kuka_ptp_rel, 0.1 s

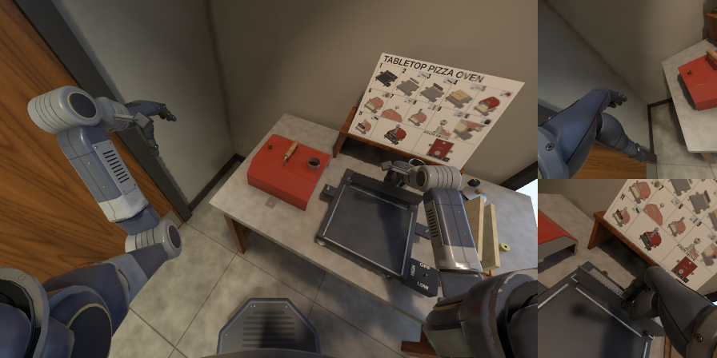R joints 74 37 -65 88 27 -63 18, 528 -418 168, 8 6 -100, 93 -37 6, 0, tips 13 40 124, 19 53 125, 4 52 125, -12 49 122, -28 50 110. L joints 16 43 8 103 20 -102 -21, 549 294 376, 20 -4 -98, -96 17 -21, 96, tips 15 12 123, 21 -106 124, 4 -106 125, -13 -107 122, -28 -104 102. Torso joints 650. Base. Head 0 53. Camera 108 -1 762, 59 0 -80, 0 -100 0

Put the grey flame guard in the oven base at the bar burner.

R: PTP_REL {A1 -0.11, A2 -0.21, A3 -0.08, A4 -0.16, A5 -0.25, A6 0.25, A7 0.08}
